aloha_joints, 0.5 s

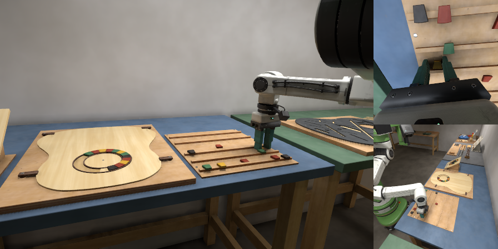R joints 80 74 -96 108 73 -90 27, 763 -280 8, 0 0 -100, -3 100 0, 34. Torso joints 424. Base. Camera 167 315 295, 87 -42 -27, -43 -90 4
[1.403, 1.295, -1.672, 1.876, 1.277, -1.563, 0.463, 0.36, 0.424, 0.000, 0.000, 0.000]

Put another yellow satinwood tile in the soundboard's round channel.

[1.402, 1.296, -1.670, 1.876, 1.278, -1.564, 0.465, 0.13, 0.424, 0.000, 0.000, 0.000]
